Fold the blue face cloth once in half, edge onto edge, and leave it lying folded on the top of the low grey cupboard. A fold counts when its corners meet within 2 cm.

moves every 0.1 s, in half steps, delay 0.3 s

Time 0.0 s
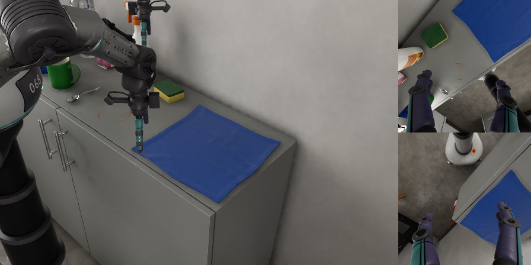C537 R472626413500600500494500600083t500450596i508549597m492549597e447552374 L466607495500600500506500400083t500550596i508451597m492451597e424537469

hold
R504500505500496500500t500504500i500496500m500496500 L512500496503498497500t500496500i500504500m500504500
R509500511502490499500t500507500i500493500m500493500 L531502491507492492500t500493500i500507500m500507500
R513502516503484497500t500510500i500490500m500490500 L547504485511488488500t500490500i500510500m500510500
R515502519503480497500t500511500i500490500m500490500 L556508480513484484500t500489500i500511500m500511500
R518504522503476497500t500509500i500489500m500489500 L562514478513482482500t500491500i500511500m500511500
R518506526505474496500t500507500i500489500m500489500 L569518478515482480500t500493500i500511500m500511500
R520508528505474496500t500505500i500489500m500489500 L575524478517482479500t500495500i500511500m500511500
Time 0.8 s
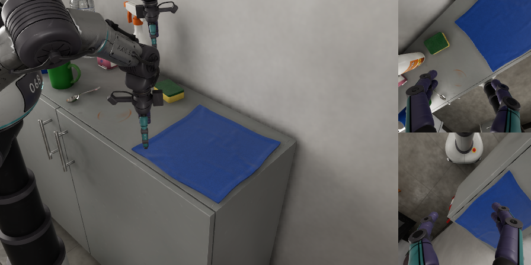C537 R475626415501600501485499599071t500459596i508540597m492540597e448553375 L474608492506600507513506401071t500542596i508459597m492459597e428539466

R521508526505474496500t500505500i500496500m500496500 L576528477515482477500t500495500i500504500m500504500
R521510526505472496500t500506500i500496500m500496500 L577534474514480476500t500494500i500505500m500505500
R521512526503472495500t500507500i500497500m500497500 L578538476516480475500t500493500
R521514526503474495500t500503500i500494499m500494499 L576542477514482473500t500497500i500506499m500506499
R518514526503474495500t500518496i500482496m500482496 L575546478513484474500t500482496i500518496m500518496
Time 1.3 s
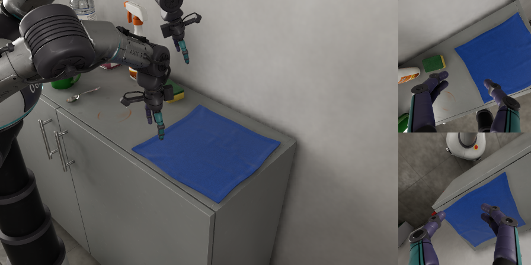C537 R481628424503600506458495591047t500469597i508527597m492527597e452561379 L497616486524594525535516408047t500531596i508473597m492473597e441551454

R517514525503476495500t500498500i500499500m500499500 L569546480511484476500t500501500i500501500m500501500
R519514523503478495500t500499500 L563546480510486477500t500501500i500496501m500496501
R516514520502480496500t500497500i500505501m500505501 L557542482508488478500t500503501i500494502m500494502
R512512518502482496500t500499500i500504500m500504500 L551538484506490482500t500501500i500496500m500496500
R507508512502488496500 L532528489506492488500i500498500m500498500
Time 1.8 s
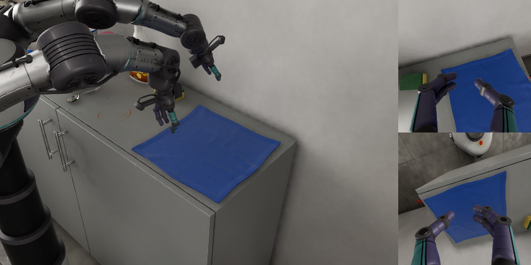C537 R486632431506599511437495578033t500476596i508520597m492520597e454569384 L517628480540582541553516416032t500524596i508480596m492480596e451572446

L512512496t500501500
R500500500
hold
hold
hold
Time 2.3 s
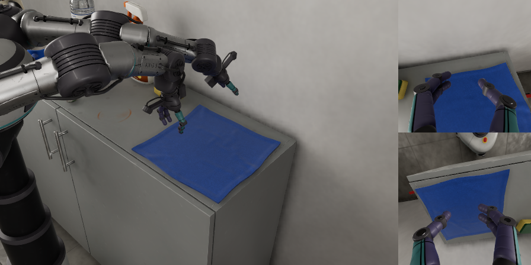C537 R488634433507599512430496572037t500475596i508524597m492524597e454572386 L525634477545577546559514420037t500524596i508476597m492476597e453585448

R500500500 L499500498
R500508500e502512499 L499508498e500506500
R499522498e502526499 L500522500e500520500
R499534498e502536499 L500534500e500534500
R500544500e501544502 L500544500e500544500
R500550500e500548503 L500550500e501548502
R500548500e501546502 L500548500e501546502
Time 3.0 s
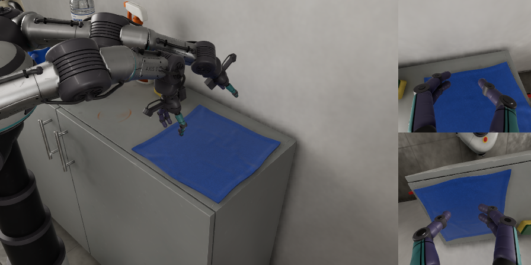C537 R488637433507599512430496572037t500475596i508524597m492524597e454575386 L525637477545577546559514420038t500525596i508476597m492476597e453587448

R498540501e500540500 L500538500e500538500
R497536500e500538500 L500534500e499536498
R499542498e500542500 L500542500e500542500
R500544500e500544500 L500544500e500544500
R500540500e500542500 L500540500e499540498
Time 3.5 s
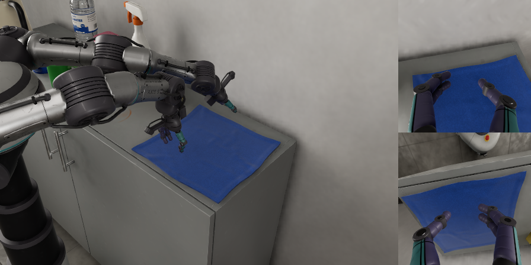C537 R489650433507599512431496572037t500475596i508524597m492524597e455587386 L525649477545577546559514420038t500525596i508476597m492476597e453599448

R500538500e500540500 L497538500e500538497
R500536500e500538500 L500536500e499536498
R498528501e500532500 L500528500e500532500
R500514500e499522498 L500516500e499518498
R499504498e499508498 Le499506498
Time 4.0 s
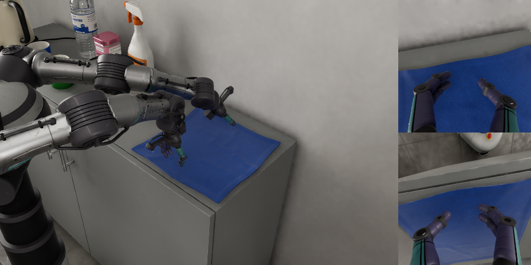C537 R489661433507599512431496572037t500475596i508524597m492524597e455599386 L524661477545577546559514420038t500525596i508476597m492476597e453611448

hold
hold
hold
hold
R500502500 L499502498
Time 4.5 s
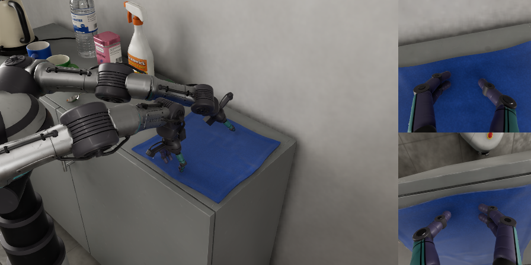C537 R488665433507599512431496572037t500475596i508524597m492524597e454604386 L525664477545576546559514420038t500525596i508476597m492476597e453615448

R500506497 L500508497499502498500
R499510496500500503500 L500510497
R499510496 L499510496
R500510497 L500510497
R500510497 L502510499
R500510500 L500510500
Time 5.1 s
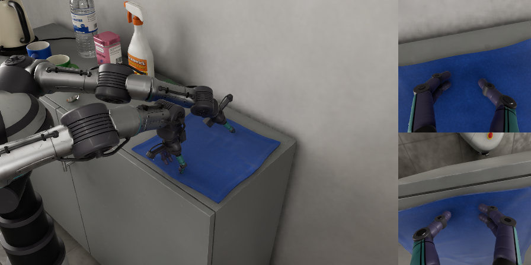C537 R488666433507599512431496572037t500475596i508524597m492524597e455604386 L525666477546576545558513419038t500525596i508476597m492476597e453616448

R498510501 L498510501
R498512501 L500510500
R500498500 L500498500
Lt500501500
hold
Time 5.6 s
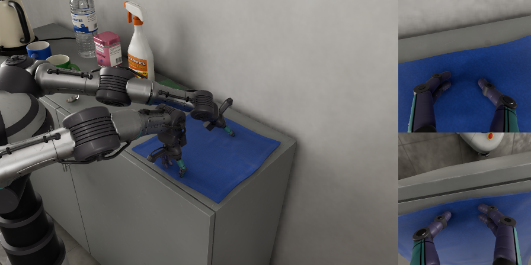C537 R489669432506599512431496572037t500475596i508524596m492524597e455606386 L525669477546576545558513419038t500525596i508476597m492476597e453618448

Rt500499500
hold
hold
R498504501 L499504498t500501500
R498506501 L499508498
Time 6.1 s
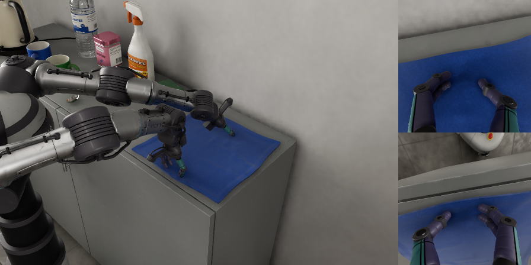C537 R489669432506599512431496572037t500475596i508524596m492524597e455606386 L525669477546576545558513420038t500525596i508476597m492476597e453618448

R500506500
Rt500501500i500499500m500498500 L498506501500500503500t500499501i500502500m500502500
R500504500500502500500t500505500i500496500m500496500 L498506501500502503500t500494499i500505499m500505499
Rt500520495i500485497m500485497 L498506501503504503500t500481494i500515496m500515496
R498504501501504502500t500533484i500473490m500474490 L498506501504504505500t500468484i500525490m500526490
Rt500536474i500468484m500468484 L500504500504504505500t500465474i500531484m500532484
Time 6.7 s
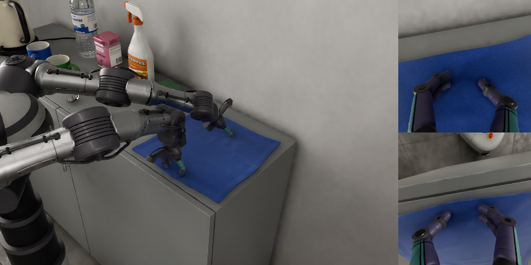C537 R489669432507599512431496572037t500475596i508523596m492523597e455606386 L525669476546577545558513419037t500524596i508477597m492476597e453618448

R500502500500506500500t500525481i500475487m500475487 L500502500504506505500t500476482i500524488m500526487
R499500498500506500500t500516490i500482492m500483492 L498500501504508505500t500482487i500519491m500521490
R499500498501506502500 L498500501504508505500t500483489
R502500499501508502500t500519486i500479489m500480489 L501502502505508503500t500481486i500520488m500522488
R500502500500510503500t500522481i500477485m500478486 L501502502507510505500t500479482i500522486m500524486
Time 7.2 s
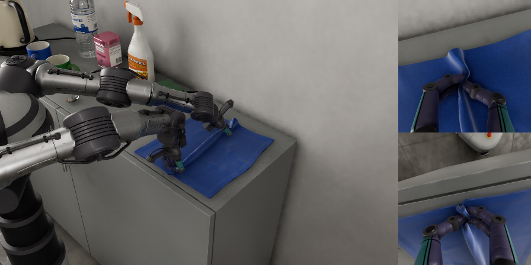C537 R488670433507599512433495575000t500497589i508507592m492506592e455606386 L525669476545577545554517417000t500502588i508493592m492491592e453619449

R500502500498510501500t500523480i500476484m500477485 L501502502506512508500t500478480i500523484m500525484
R500502500500506500500t500523479m500477484 L501502502505508506500m500525484
Li500523484
hold
Lm500525483
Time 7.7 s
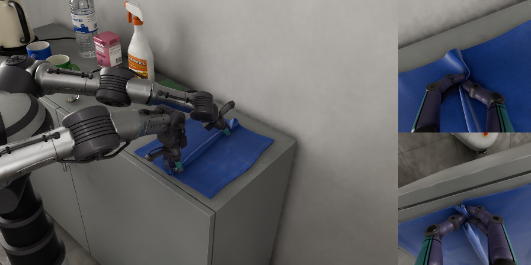C537 R488669432506599512440494579000t500497590i508506594m492506594e455606386 L525669476546577545545524414000t500502590i508494594m492492594e453619449

Lt500477479
Li500523484
R500498500 L498498501499500498500
R500482500 L498482501498502494500
R502462499 L500462500498504491500
R505444493 L505444496496504488500
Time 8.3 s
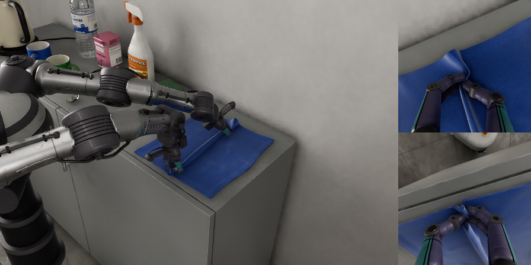C537 R488669432507599512440494580000t500497590i508506594m492506594e455606386 L525669476545577545544525414000t500502590i508494594m492492594e453619449

R512432490 L512434490496506485500m500526483
R523428481 L521430481496506483500
R530428473499502498500i500476483 L528428475496506483500i500524483
R533430471 L531430472495506484500t500476478
R533434474 L531434472495506484500m500526482
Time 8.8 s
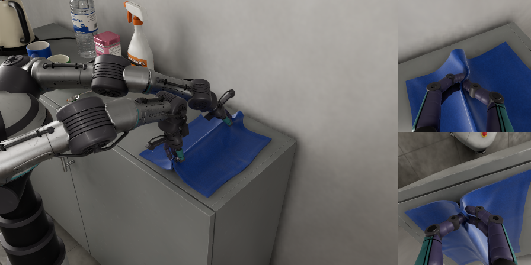C537 R490658431507599512440494580000t500497590i508506594m492506594e454600384 L526658475554573542543519412000t500502591i508494594m492492595e452609446

R525440480 L524440478496504485500
R516446487m500477484 L516446487496504488500t500476477
R505464496 L505464496
R495484504 L494484505497500500500
R483502514 L483502517498500504500
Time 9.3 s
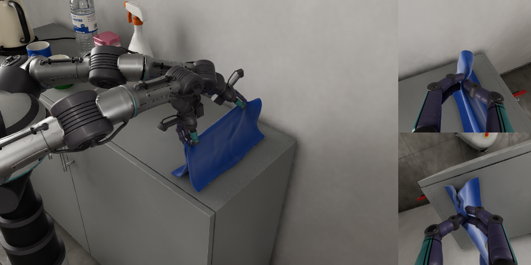C537 R498639424507599512441495580000t500497590i508506594m492506594e453596384 L534640468566566536540508409000t500503591i508495594m492493595e451604446

R470518524 L473518524499500508500
R461520531 L464520532499498511500
R455516536498500501500 L455516536500498513500
R450520540 L450520540500498513500
R449526541e493494513 L449526541498496514500
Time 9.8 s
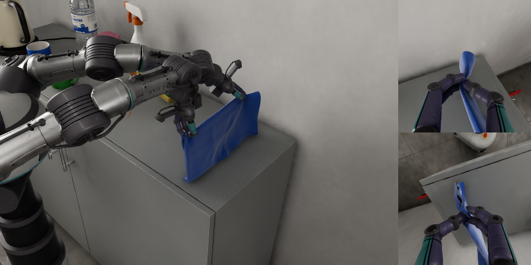C537 R496637427507599512441495580000t500497591i508506594m492506594e451594384 L532637471566567533540507408000t500503591i508495594m492493595e449598446

R450534543t500523479e494502515 L450534543498496514500
R450542543 L450542543501498514500
R450548540498500501500 L451548542500498513500
R453550538 L453550538500498513500
R456550535 L458552534502498512500
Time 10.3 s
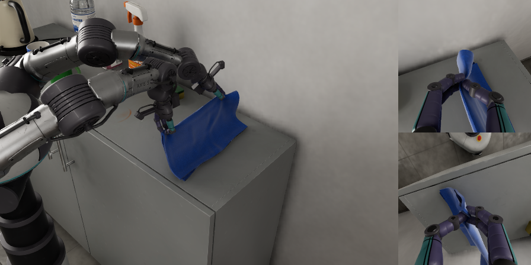C537 R481645439507599511441495580000t500497591i508506594m492506594e448592389 L517645483555576535541512410000t500503591i508495594m492493595e446589450

R459548533e500526523 L462550533500498510500
R463544530e508536519 L464544532500498510500
R466540528e505536516 L466538528500498510500
R469532525e503532516 L470530524501498507500
R475522520498500501500e504534512 L475522520499498506500
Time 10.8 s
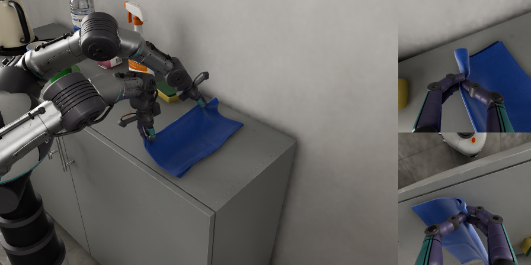C537 R469659449506599510441495580000t500497591i508506594m492506594e448598396 L505659493546581536541516410000t500503591i508495594m492493595e447590457

R486512511e505526503 L484512513
Re502508499
hold
hold
Rt500523480i500476484m500477485 L500500500t500476478
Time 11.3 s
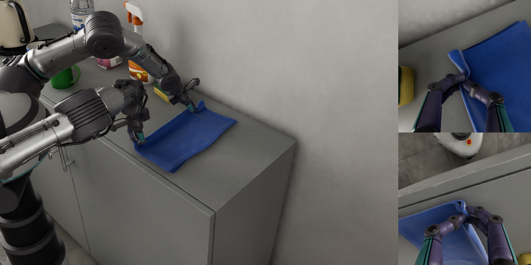C537 R463665454505599509441496580000t500497591i508506594m492505594e448605399 L499665498541584536541518411000t500503591i508495594m492493595e447591460

Rt500516489i500484491m500485492 Lt500483488i500516491m500518490
Rt500496501i500503500m500503500 Lt500503501i500497500m500499499
Rt500480505i500516502m500517502 Lt500520504i500483502m500485501
Rt500477505i500519502m500520502 Lt500524505i500480502m500482501
Rt500479504i500517502m500517502 Lt500523504i500482502m500483501
Rt500491501i500508501m500508501 Lt500510501i500492500m500492500
Rt500498500i500502500m500502500 Lt500502500m500498500
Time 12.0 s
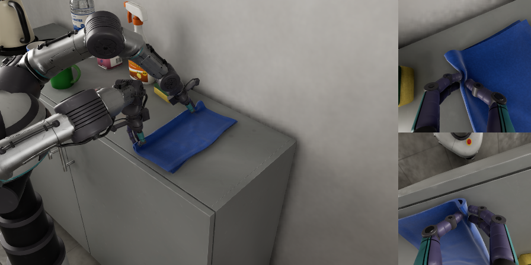C537 R463665454505599509441496580023t500483595i508517596m492517596e448605399 L499665498541583536541518411022t500516595i508483596m492483596e447591460

hold
R498500501t500501500 L498500501t500498500
R497498503 L497500503t500499500
R494498505e502508499 L494498505
R492498506e503512497 L492496506
R491496508e503512500 L491494508
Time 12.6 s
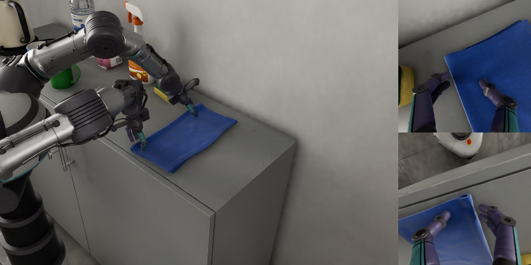C537 R463665454505599509441496580039t500474596i508524597m492524597e448605399 L498665498541583536541519411039t500525596i508476596m492475597e447591461

R489492509e502510499 L489492506
R494482505504498499500 L493482503
R497470500507498499500 L496470501
R495454494507500499500 L493454498
R493440488 L488442494
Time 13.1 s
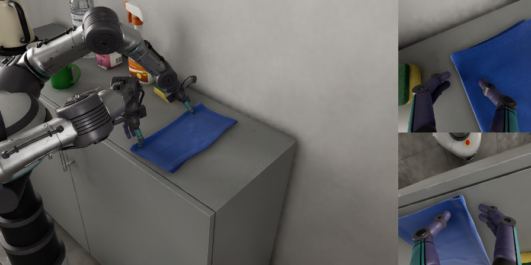C537 R460664456505599510441495580038t500475596i508524597m492524597e449607399 L496664500541584536541518411039t500525596i508476596m492475597e446589462

R485430478 L477432490
R478428469 L466426486
R472434459 L454432481
R468444451498500501500e501460450 L446444477
R469460455e501472456 L450462479
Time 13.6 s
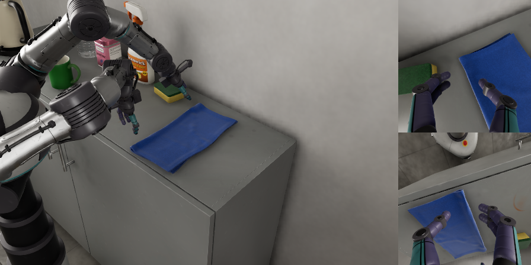C537 R457646452506599514440492580038t500475596i508524597m492524597e449595391 L491647498541583537541519411039t500525596i508476596m492475597e437576458

R477476465497500500500e499480467 L462478484
R488490482 L478490492
R495498494 L493496498
hold
hold
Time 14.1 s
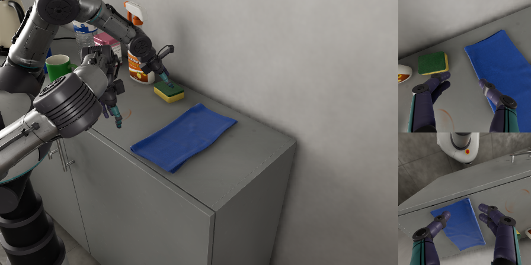C537 R451637442506599513440493580038t500475596i508524597m492524597e449588382 L480638494541583537541518411039t500525596i508476596m492475597e426568454

hold
hold
hold
hold
hold
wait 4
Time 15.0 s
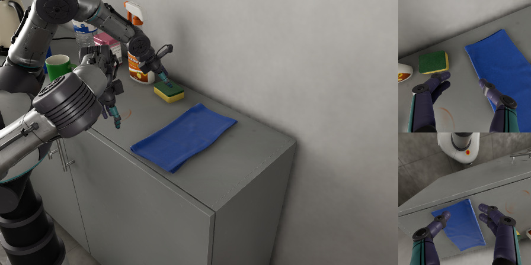C537 R450637441506599512440494580038t500475596i508524597m492524597e449588381 L480637493541583536541519411039t500525596i508476596m492475597e426567453

hold
hold
hold
hold
hold
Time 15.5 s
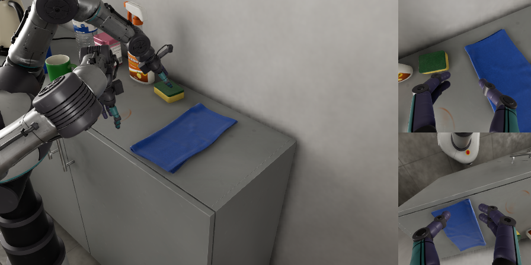C537 R450637441506599512440494580038t500475596i508524597m492524597e449588381 L480637493541583536541519411039t500525596i508476596m492475597e426567453

hold
hold
hold
hold
hold
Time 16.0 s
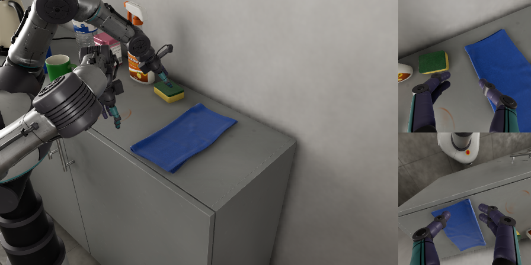C537 R450637441506599512440494580038t500475596i508524597m492524597e449588381 L480637493541583536541519411039t500525596i508476596m492475597e426567453

done
